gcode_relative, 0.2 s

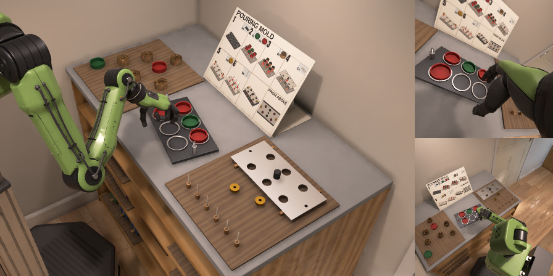R 391 -284 113, 0 0 -100, 81 -59 0, 73, tips 15 3 124, 24 91 126, 6 91 125, -10 40 66. Base. Camera -395 -1099 1120, 57 44 -69, 62 -78 1

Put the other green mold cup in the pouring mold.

G91 G1 X-0.3 Y-0.2 Z-0.4
M100 (base) 0.0 0.0 0.8
